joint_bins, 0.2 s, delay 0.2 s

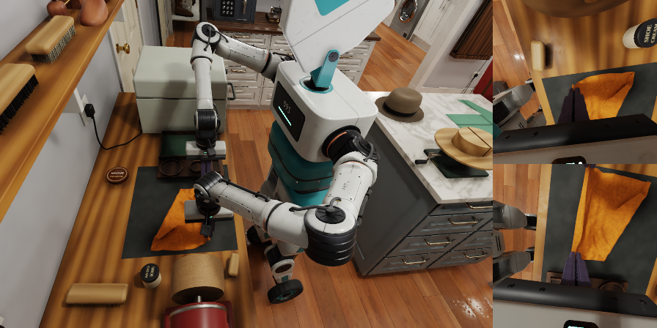R joints 110 16 -120 108 -77 56 3, 392 -22 64, 2 10 -99, 99 -16 0, 2. L joints 108 44 -121 109 101 -65 139, 428 187 64, -2 -10 -99, 99 -16 0, 3. Torso joints 399. Base. Camera 529 623 830, -29 -65 -71, -95 30 11

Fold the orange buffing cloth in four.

136 132 137 115 143 145 111 3 137 120 135 111 144 113 119 11 127 128 128 128
